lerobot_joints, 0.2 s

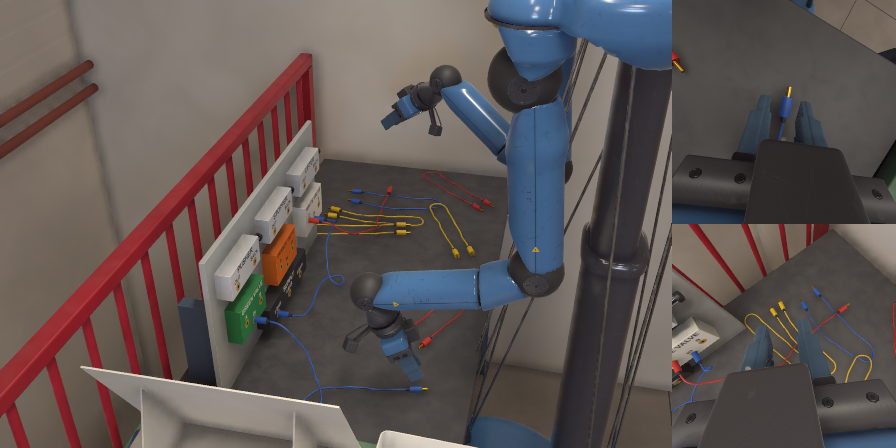R joints 27 -16 137 0 -73 0, 428 -398 336, 65 -35 -67, -47 -88 0, 28. L joints 3 -15 94 6 -104 -165, 241 200 60, -40 -13 -91, -30 95 0, 28. Torso joints 831. Base. Camera 32 1381 1157, 25 -81 -53, -96 -28 -3
{"right_j1.pos": 27.5, "right_j2.pos": -16.0, "right_j3.pos": 136.8, "right_j4.pos": -0.4, "right_j5.pos": -73.0, "right_j6.pos": 0.3, "right_grip.pos": 30, "left_j1.pos": 3.0, "left_j2.pos": -14.5, "left_j3.pos": 94.5, "left_j4.pos": 6.3, "left_j5.pos": -104.0, "left_j6.pos": -165.2, "left_grip.pos": 30, "t1.pos": 830.6, "forward.pos": 0.0, "left.pos": 0.0, "turn_left.pos": 0.0}

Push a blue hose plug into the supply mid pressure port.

{"right_j1.pos": 27.4, "right_j2.pos": -16.0, "right_j3.pos": 136.8, "right_j4.pos": -0.4, "right_j5.pos": -73.1, "right_j6.pos": 0.3, "right_grip.pos": 30, "left_j1.pos": 3.2, "left_j2.pos": -14.4, "left_j3.pos": 93.9, "left_j4.pos": 6.1, "left_j5.pos": -103.6, "left_j6.pos": -165.8, "left_grip.pos": 30, "t1.pos": 830.6, "forward.pos": 0.0, "left.pos": 0.1, "turn_left.pos": 0.0}
